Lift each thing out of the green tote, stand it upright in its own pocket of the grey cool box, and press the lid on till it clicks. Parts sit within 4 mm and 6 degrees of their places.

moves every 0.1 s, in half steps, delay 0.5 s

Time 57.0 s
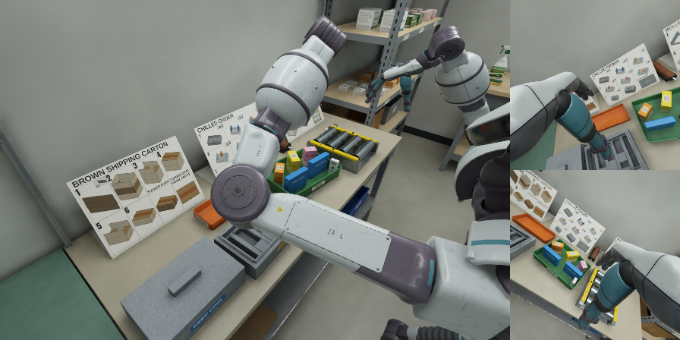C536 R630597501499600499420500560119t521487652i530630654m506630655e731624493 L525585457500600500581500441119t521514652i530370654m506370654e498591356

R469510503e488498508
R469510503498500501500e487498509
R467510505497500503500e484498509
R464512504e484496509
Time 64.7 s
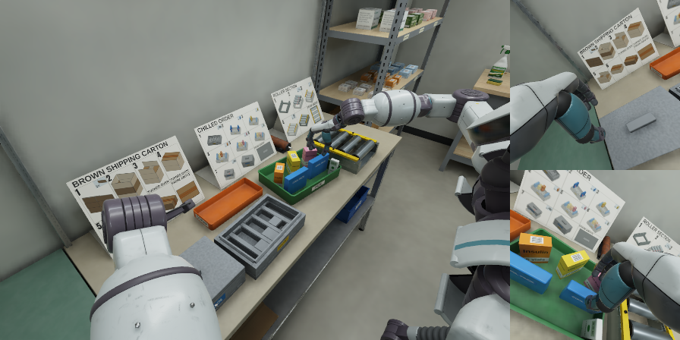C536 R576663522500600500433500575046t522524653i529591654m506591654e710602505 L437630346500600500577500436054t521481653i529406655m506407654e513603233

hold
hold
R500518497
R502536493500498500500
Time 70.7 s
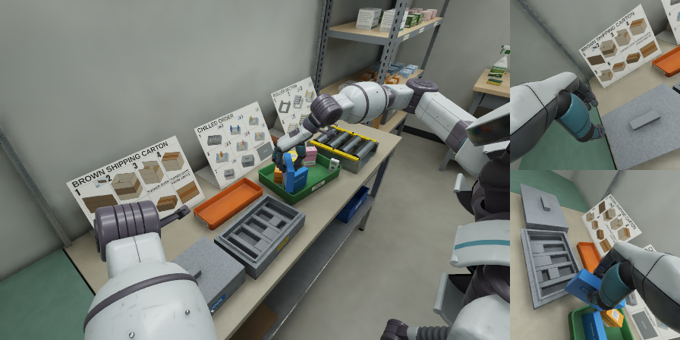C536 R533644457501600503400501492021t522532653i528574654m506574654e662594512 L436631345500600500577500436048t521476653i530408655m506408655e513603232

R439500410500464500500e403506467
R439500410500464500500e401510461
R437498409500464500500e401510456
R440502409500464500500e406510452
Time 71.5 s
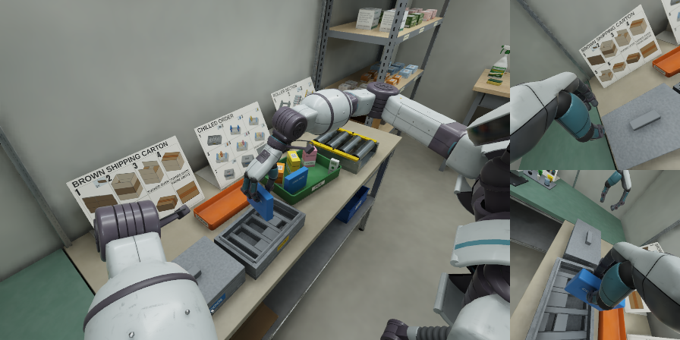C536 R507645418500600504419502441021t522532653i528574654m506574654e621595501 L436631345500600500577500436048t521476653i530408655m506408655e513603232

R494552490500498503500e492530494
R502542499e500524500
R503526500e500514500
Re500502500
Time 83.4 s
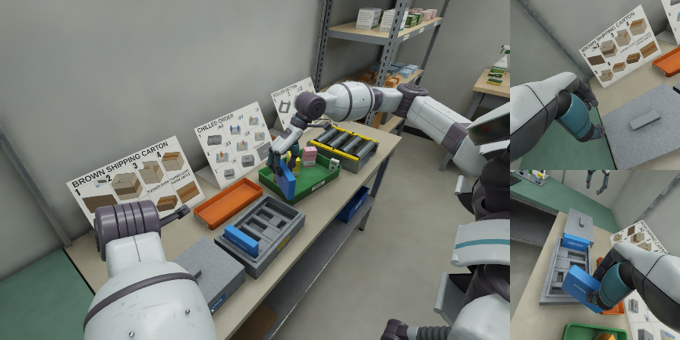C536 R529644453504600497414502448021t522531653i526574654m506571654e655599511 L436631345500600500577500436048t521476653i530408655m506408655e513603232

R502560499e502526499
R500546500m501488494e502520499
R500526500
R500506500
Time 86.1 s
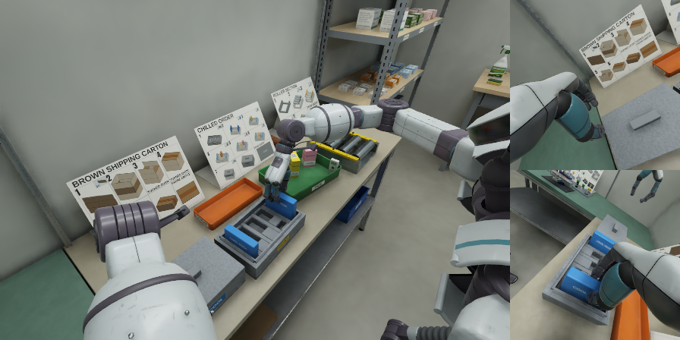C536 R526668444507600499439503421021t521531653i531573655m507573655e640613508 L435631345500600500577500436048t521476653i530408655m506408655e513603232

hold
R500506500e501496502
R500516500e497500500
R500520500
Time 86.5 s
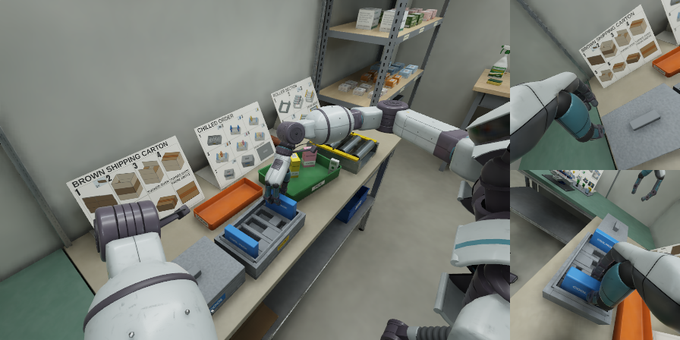C536 R526670444507600498439503421021t521531653i531573655m507573655e640614508 L436631345500600500577500436048t521476653i530408655m506408655e513603232

R500520500t505530491i498482492m500491496
R500516500t502511498i499494498m500497499
R500516500t501500500i501501500m500501500
Rt501500500i501501500
Rt500501500i501501500m500501500
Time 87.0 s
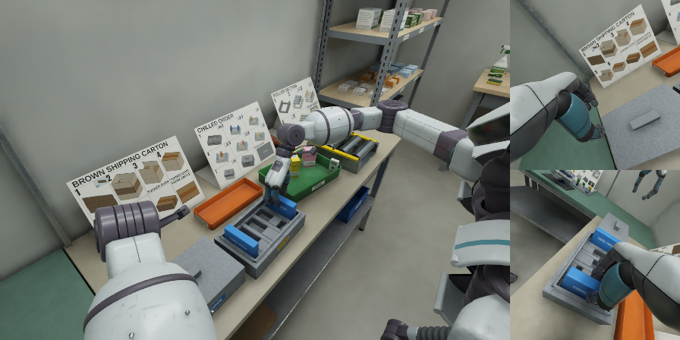C536 R526672444507600498439503421021t521531653i531573655m507573655e640614508 L436631345500600500577500436048t521476653i530408655m506408655e513603232

R500506500t500500499i500501500m500501500
Rt500498499i500503500m500503500
Rt500496499i500509500m500509500
R500494500t500494500i499512500m500512500
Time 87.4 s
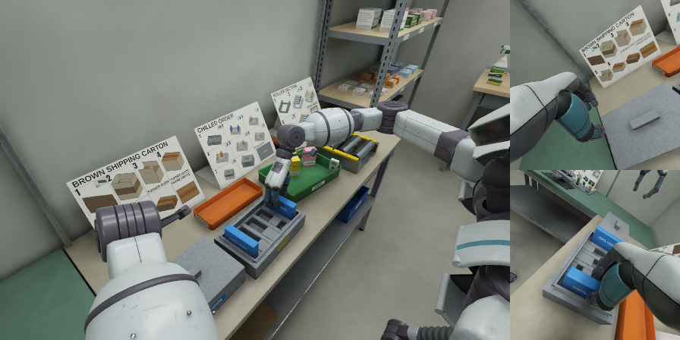C536 R526673444507600499439503421024t521529654i531574655m506574655e640615507 L436631344499600500577500436048t521476653i530408655m506408655e513603232

R500470500i499510500m500510500
R500442500t500499501i499503500m499504500
R501428507500508500500t500499500i500503500m499504500e511462507
R504432517500520500500t501500500i500503500e523460509
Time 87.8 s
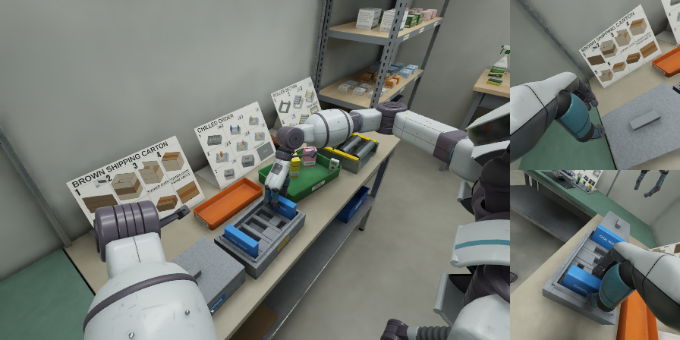C536 R526675444507600499439503421029t521527653i531577655m506577655e640616507 L436631345500600500577500436048t521476653i530408655m506408655e513603232

R509452532501534502500t500497500i500506500m500506500e542466512
R513474546501546502500t500499500i500503500m500502500e556474513
R518488561501552502500t500496500i500505500m500504500e566478512
R520490572501554502500t500498500i500502500m500502500e570480511
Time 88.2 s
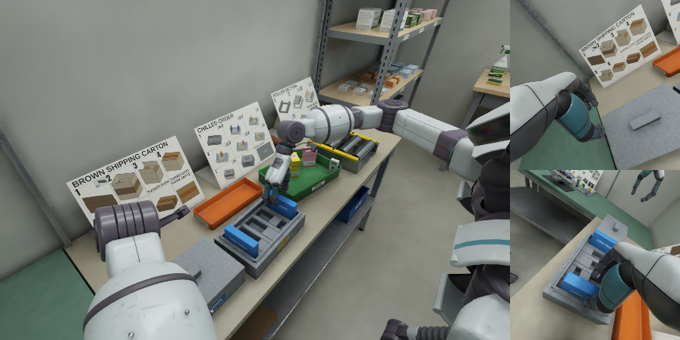C536 R526667444507600498439503421045t521522653i530587655m506588655e640613508 L435631345500600500577500436048t521476653i530408655m506408655e513603232

R521496577501554502500t500495500i500505500m500505500e567484508
R521498577501552502500t500498500i500501500m500502500
R519498571503552503500t500496500i500504500m500504500
R519502568504552502500t500498500i500502500m500502500
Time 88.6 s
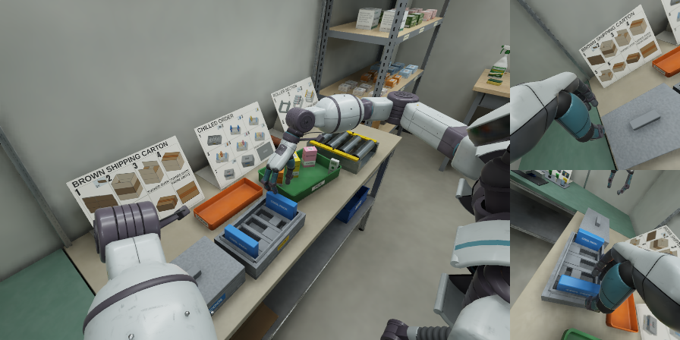C536 R528658452506600498419503441051t521521653i530592655m506593655e648606510 L436631344500600500577500436048t521476653i530408655m506408655e513603232

R519502565504552502500t500495500i500505500m500505500
R518500564503552500500t500498500i500502500m500502500e531492500
R518502564503554500500t500496500i500504500m500504500e530492501
R518502564504554502500t501498500i500502500m500502500e520494499
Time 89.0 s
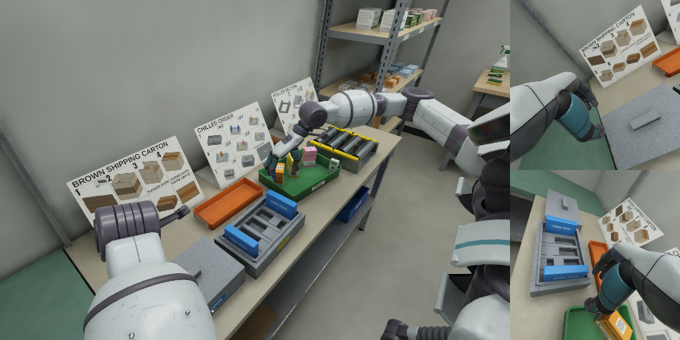C536 R532656468504600496403502477059t521517653i530596655m506597655e662603512 L436631345500600500577500436048t521476653i530408655m506408655e513603232

R518506564504552502500t501495500i500505500m500505500
R516502565503552500500t500493500i500507500m500507500
R519510565503554497500t500490500i500510500m500509500
R516508565504554499500t500489500i500510500m500510500
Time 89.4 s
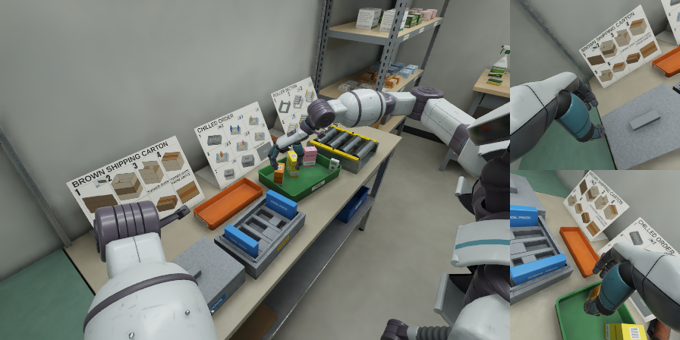C536 R536657482501600496401502515067t521513653i530600655m505601655e671602512 L436631345500600500577500436048t521476653i530408655m506408655e513603232

R515510564504552499500t500489500i500511500m500511500e490498501
R518512564505552496500t500489500i500510500m500511500e486496502
R518512564505552496500t500494500i500507500e480498501
R515512564503554497500t500498500e477502501
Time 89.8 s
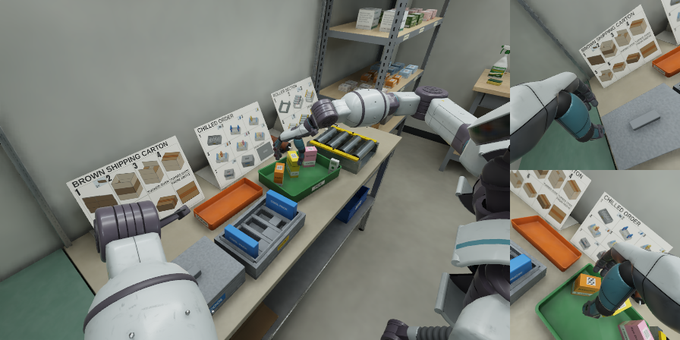C536 R540658496499600496415501552080t521506653i530607655m505608655e675601512 L436631345500600500577500436048t521476653i530408655m506408655e513602232

R515512561503552497500t500502500e474502501
R515512558503548497500
R511510546503538497500
R506506529503526497500
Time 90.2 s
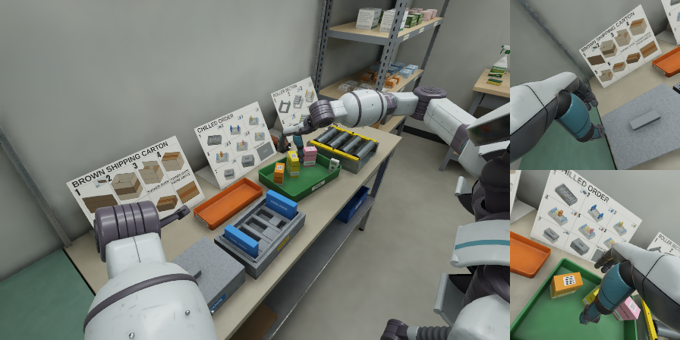C536 R543660510499600498441501581109t521492653i530622655m505621655e674602512 L436631345500600500577500436048t521476653i530408655m506408655e513603232

R503504513502512496500
hold
R500500500502500499500
hold
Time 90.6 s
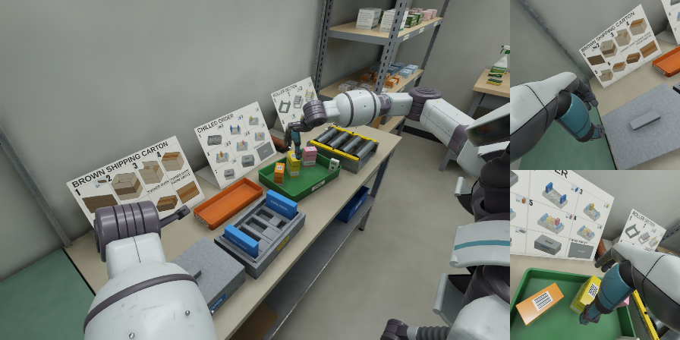C536 R547662523498600499474500597109t521493653i530623655m505623655e670602512 L436631345500600500577500436048t521476653i530408655m506408655e513603232

hold
R504518502
R508536501
R508548501499502498500
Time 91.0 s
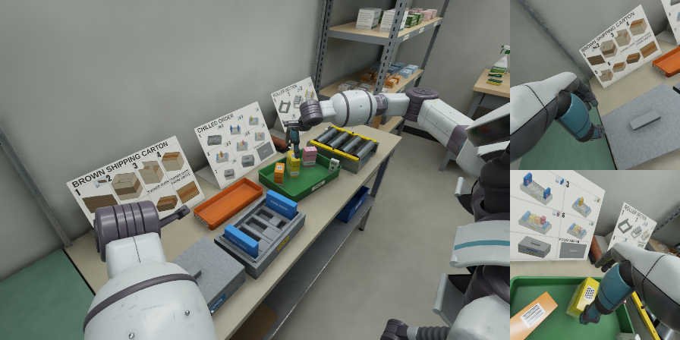C536 R547662526500600500482500598110t521493653i530623655m505623655e667603512 L436631345500600500577500436048t521476653i530408655m506408655e513603232

R503548500t500502500i500499500m500499500e500510500
R500548500t500506500i500496500m500496500
R500542500t500509500i500492500m500492500
R500530500t500510500i500491500m500490500
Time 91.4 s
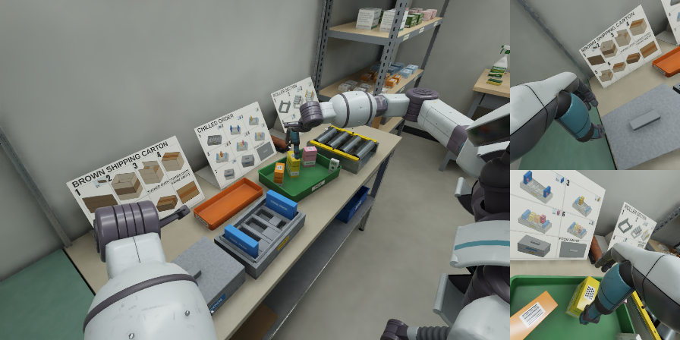C536 R548665526500600501482499598110t521493653i530623655m505623655e668603512 L436631344500600500577500436048t521476653i530408655m506408655e513603232

R500514500t500510500i500490500m500490500
R500506500t500498500i500490500m500490500
Rt500501500i500501500m500500499
Rt501516500i500495500m500498499
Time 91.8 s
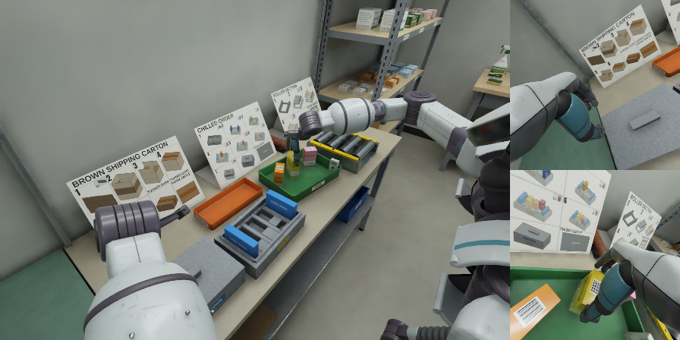C536 R548675526501600500483500599102t521497653i530620655m505620655e667606512 L436631345500600500577500436048t521476653i530408655m506408655e513603232

Rt502534498i499487500m500495499
R500500500t502541496i499476499m501488499
Rt502538496i499475499
Rt502539494i500472498m501484498
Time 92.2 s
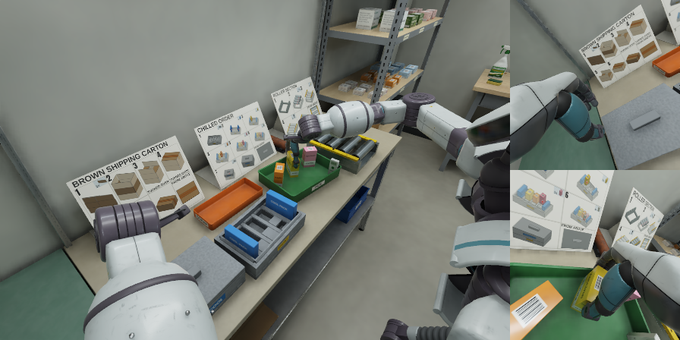C536 R548678526500600500483500599087t521502653i530609655m506609655e667608512 L436631345500600500577500436048t521476653i530408655m506408655e513603232

R500498500
R500490500
R500476500
R500454500
R500432500e506472500
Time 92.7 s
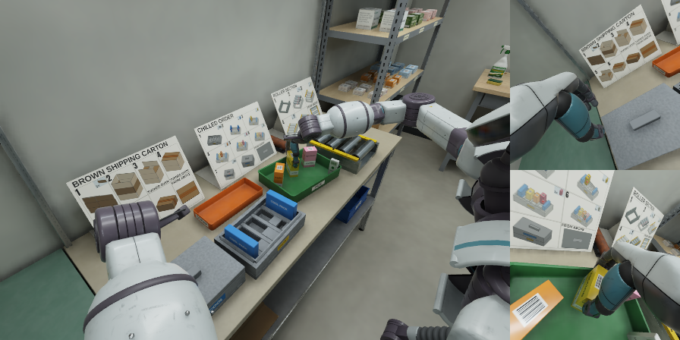C536 R548678526500600500483500599082t522508653i530611655m506611654e667608512 L436631345500600500577500436048t521476653i530408655m506408655e513603232

R500410500e506462500
R499398498e503460500
R499410498500500500500e500468500
R498426501e500472500
R500458503
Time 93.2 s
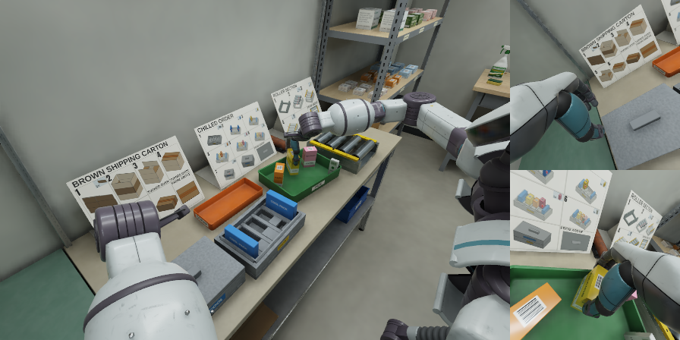C536 R548673526500600500483500599081t522508653i530610655m506611654e668607512 L436631345500600500577500436048t521476653i530408655m506408655e513603232

R500484500
hold
hold
hold
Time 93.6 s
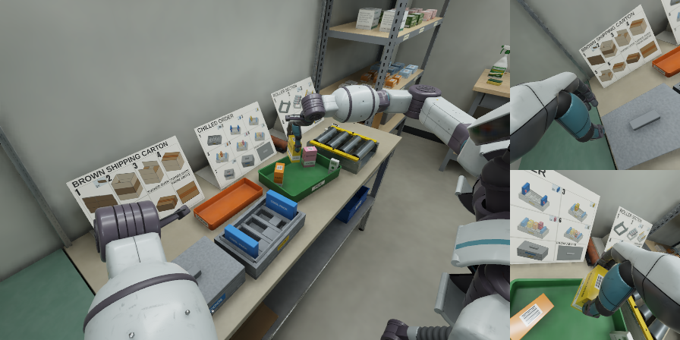C536 R548654526500600500483500599081t522508653i530610655m506611654e668599512 L436631345500600500577500436048t521476653i530408655m506408655e513602232

R487490472500494500500
R473482441500488500500
R460476416500484500500e462490498
R454478403500482500500e449486496
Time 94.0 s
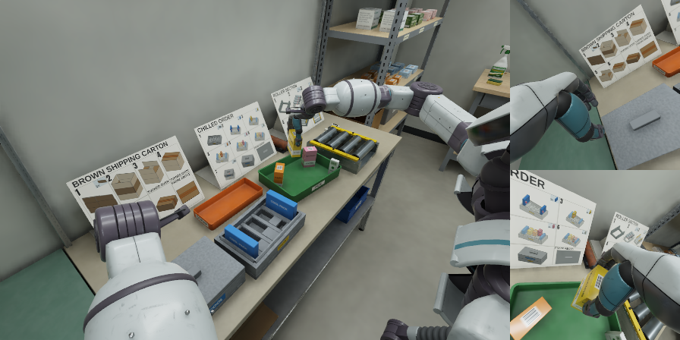C536 R548649526500600500483500599081t522508653i530610655m506611654e668597512 L436631345500600500577500436048t521476653i530408655m506408655e513603232

R450482395499480498500e446488496
R451490394499480498500e438488492
R453496396499482498500e434494491
R454498397500482500500e436496489
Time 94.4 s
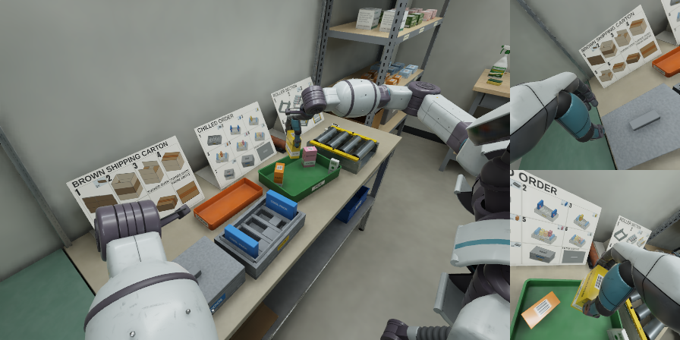C536 R545646518500600500478500598081t522508653i530610655m506611654e666597512 L436631345500600500577500436048t521476653i530408655m506408655e513603232

R453500396500480500500e434500488
R451500397500480500500e432496485
R453498396499480498500e424494479
R453498396499482498500e425494477
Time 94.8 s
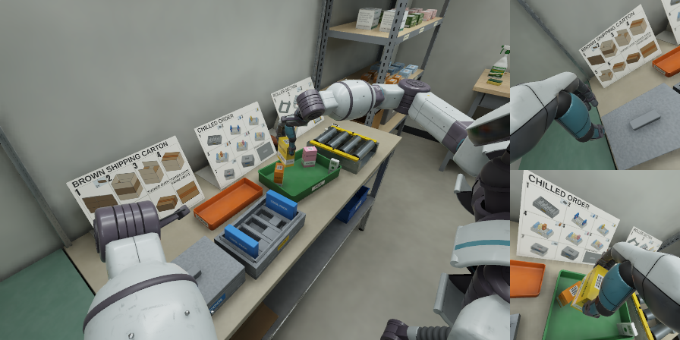C536 R535643496501600500464500593081t522508653i530610655m506611654e655595511 L436631345500600500577500436048t521476653i530408655m506408655e513603232

R453500396497482500500e425496474
R451500397498480501500e424498470
R451498397500480500500e420500466
R453498396500480500500e419500461
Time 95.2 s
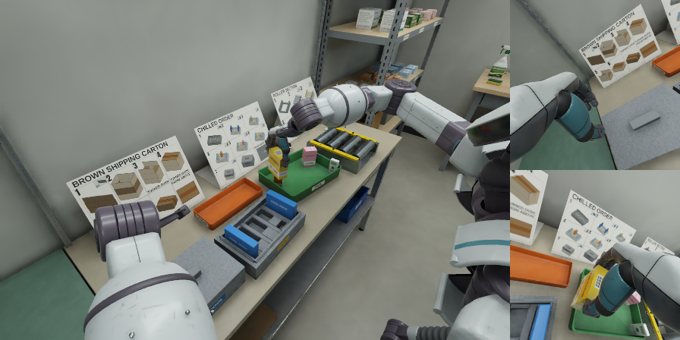C536 R525643474501600501451499587081t522508653i530610655m506611654e640594508 L436631345500600500577500436048t521476653i530408655m506408655e513603232

R453500396500480500500e422496459
R453500396498482501500e425492456
R453502396498482501500
R455510399500482500500
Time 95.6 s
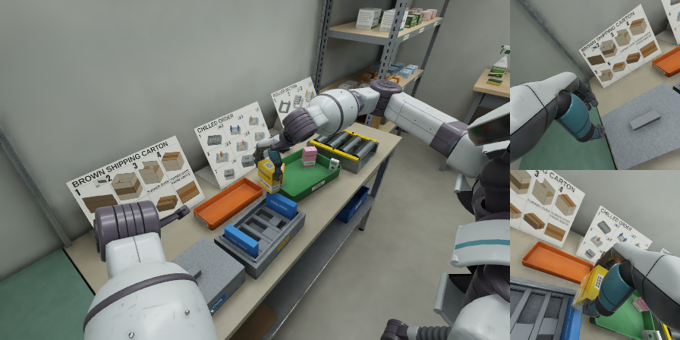C536 R514643452501600501439500580081t522508653i530610655m506611654e623593502 L436631345500600500577500436048t521476653i530408655m506408655e513603232

R459524412500484500500e439510457
R467542431500486500500m499485499
R483558459498490501500
R494566484
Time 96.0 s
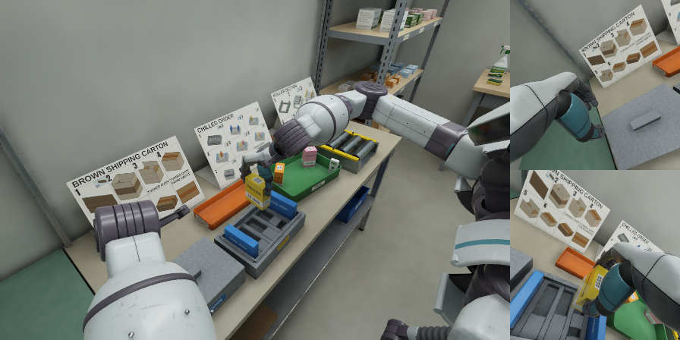C536 R504643429501600501429500571081t522508653i530610655m506611654e607592493 L436631345500600500577500436048t521476653i530408655m506408655e513603232

R502564499e500534500
R501550502
R500528500
R500510500
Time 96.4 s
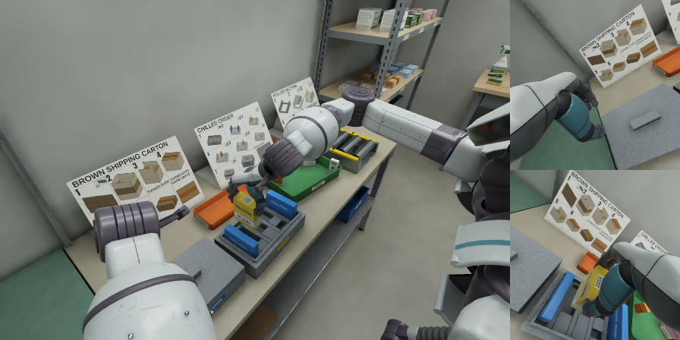C536 R496650412502600502422501562081t522508653i530610655m506611654e593594484 L435631344500600500577500436048t521476653i530408655m506408655e513603232

hold
hold
hold
hold
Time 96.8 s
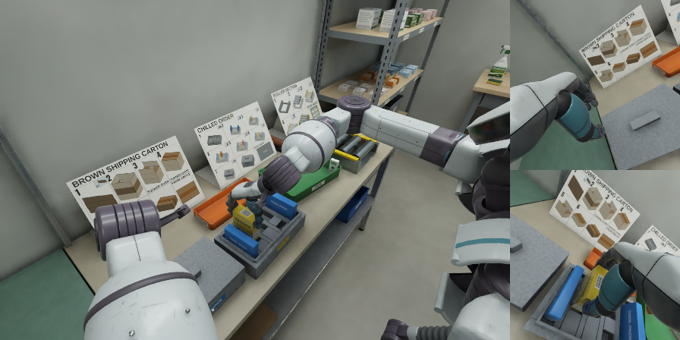C536 R496662411502600501421501561081t522508653i530610655m505611654e591601483 L436631345500600500577500436048t521476653i530408655m506408655e513602232

R505506506502500499500
R506514510
R505520509
R503520503
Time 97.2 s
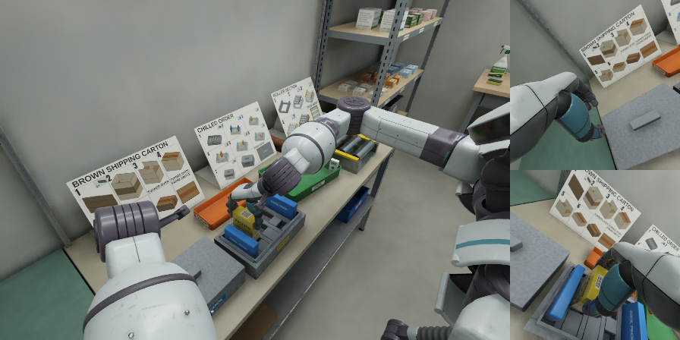C536 R496663411501600501421501561081t522508653i530610655m505611654e591602483 L436631345500600500577500436048t521476653i530408655m506408655e513602232

R500520500
R500516500
R500510500
hold
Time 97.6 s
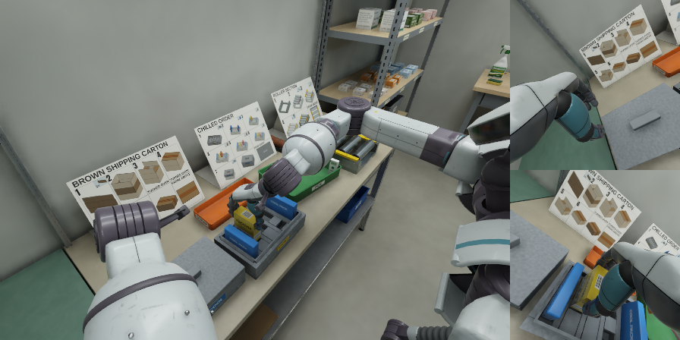C536 R497665412502600501421501561081t522508653i530610655m505611654e592603483 L436631344500600500577500436048t521476653i530408655m506408655e513602232

hold
hold
hold
R500508500
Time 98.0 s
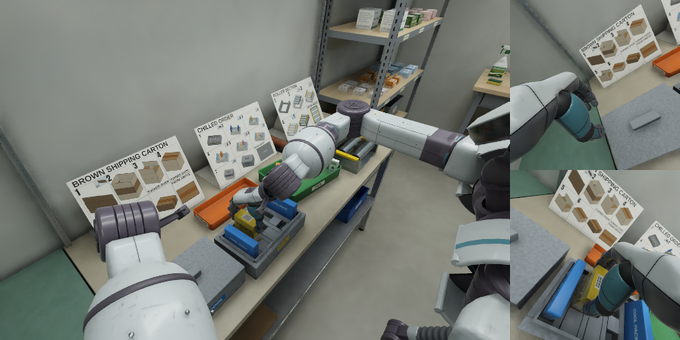C536 R497669413502600501421501561081t522508653i530610655m505611654e593606483 L436631345500600500577500436048t521476653i530408655m506408655e513602232

R502518499e497504500
R502522499e497506500
R500520500t501529497i500480499m500489499e499508498
R500510500t500510500i500493500m500496500
R501506502t500499500i500501500m500501500
hold
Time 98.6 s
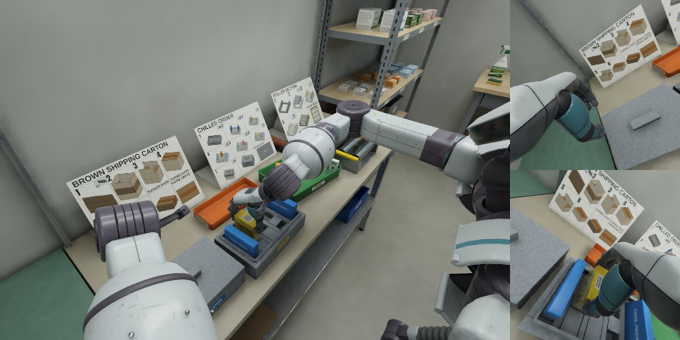C536 R497669413502600501421501561081t522508653i530610655m505611654e593606483 L436631345500600500577500436048t521476653i530408655m506408655e513602232

R500502500i500501500
Rt500501500m500501500
Rt500499500i500502500m500503500
Rt500494500i500506500m500507500
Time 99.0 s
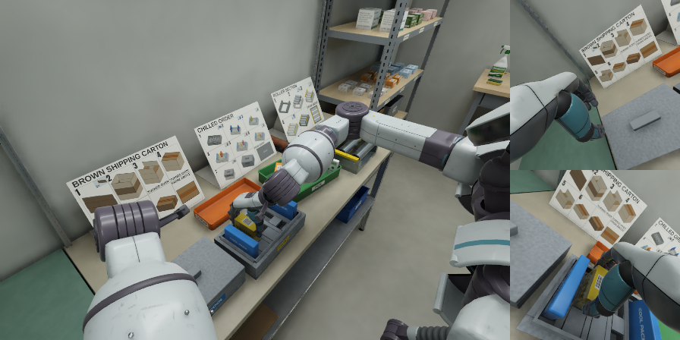C536 R497673412502600501421501561083t522507653i530611655m505611655e592608483 L435631345500600500577500436048t521476653i530408655m506408655e513603232

R502494499t500489500i500511500m500509500
R500468500t500492500i500507500m500506500
R501438504500502500500t500499500i500501500m500501500
R508424525500512500500t500502500e511456509
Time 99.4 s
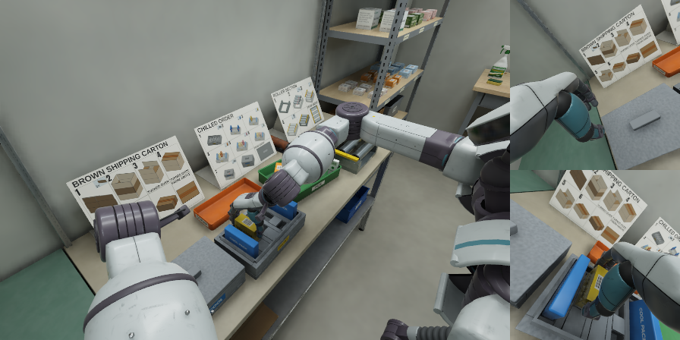C536 R497674413502600501421501561087t522505653i530613654m505613654e592608483 L436631345500600500577500436048t521476653i530408655m506408655e513603232

R518430548500522500500t500502500e520456517
R528454576500528500500i500499500e539474530
R535480596502530499500t500505501i500497501m501499500e552492539
R539494606500532500500t500501500i500499500e559496541
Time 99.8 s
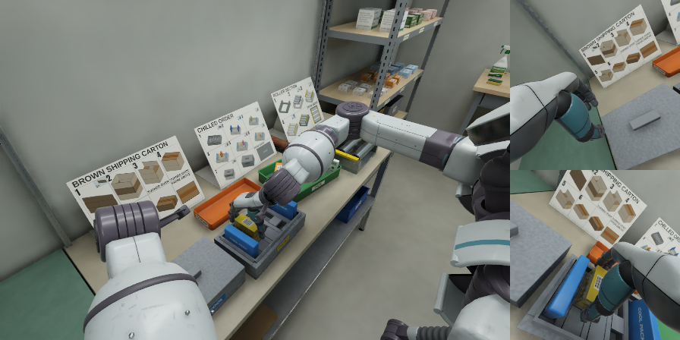C536 R497671412502600501421501561107t521495653i530623655m505622655e592607483 L436631345500600500577500436048t521476653i530408655m506408655e513603232

R541500607500534500500m501500500e555502537
R539498606502536499500t500506500i500497500m500498500e557500536
R537500605502538499500t500501500i499500500m500499500e552500529
R537500605502538499500i500497500m500496500e549502526
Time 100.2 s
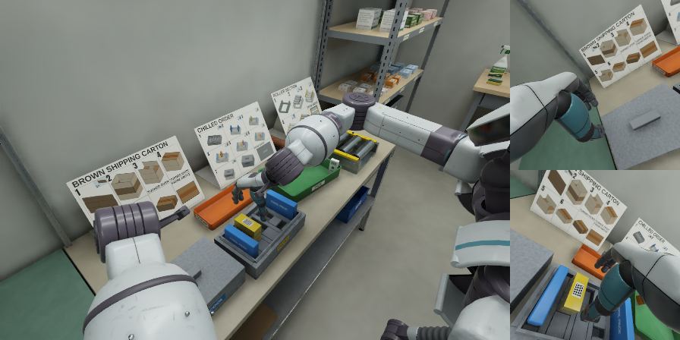C536 R501658422501600501430500571103t521497653i530621655m505621655e597600488 L436631344500600500577500436048t521476653i530408655m506408655e513603232

R540506605502536499500t500503500m500498500e552506527
R540506605500536500500t500499500i500501500m500499500e553504525
R540508608501538502500t500499500i500501500e551504522
R540512605503538500500i500499500m500499500e545502519
